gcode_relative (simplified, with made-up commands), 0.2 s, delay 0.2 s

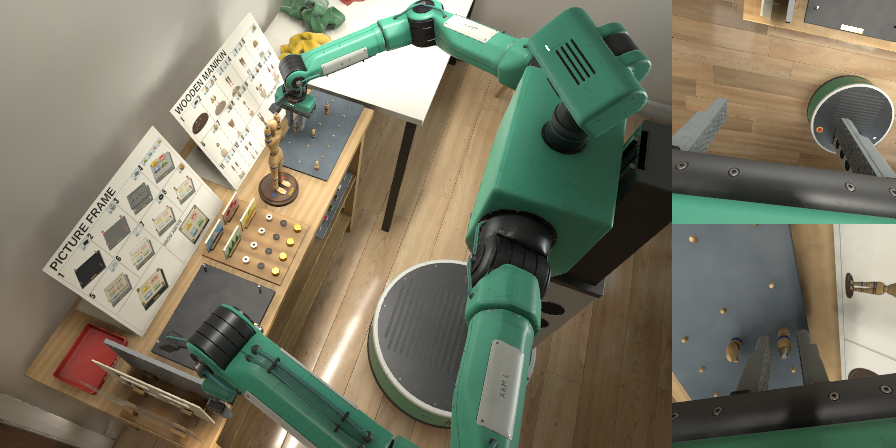R 691 -233 46, 0 0 -100, 100 -6 0, 26. L 436 564 366, 0 0 -100, 0 -100 0, 110. Base. Camera 245 717 1252, 15 -48 -86, -93 -36 4

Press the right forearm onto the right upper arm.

T1 G91 G1 X0.2 Y0.4 Z-0.7
